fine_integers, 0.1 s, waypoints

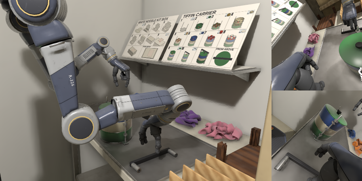R 420 -199 863, 0 0 -100, 0 100 0, 67, tips 15 7 125, 23 87 126, 6 90 125, -10 40 66, -22 39 60. L 510 170 1022, 0 0 -100, -64 77 0, 21, tips 16 -22 124, 16 -72 126, 6 -43 74, -10 -40 66, -21 -39 59. Base. Camera -9 -741 1240, 54 81 -23, 83 -55 0
42018,-19907,86252,-64,-31404,3,6664,1488,660,12457,2342,8694,12559,583,8954,12541,-1008,4021,6593,-2169,3886,5960,50970,17032,102206,10691,-29497,19,2130,1551,-2152,12439,1559,-7241,12563,647,-4322,7405,-973,-3990,6581,-2103,-3875,5913,0,0,0

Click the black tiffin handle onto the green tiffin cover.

42254,-19891,86093,-60,-31404,5,4544,1488,1860,12457,2342,7594,12559,583,7754,12541,-1014,3940,6443,-2145,3877,5956,50942,16993,102231,10655,-29544,35,2164,1560,-2156,12440,1561,-7196,12559,572,-4339,7394,-978,-3996,6569,-2162,-3902,5829,79,-38,-1
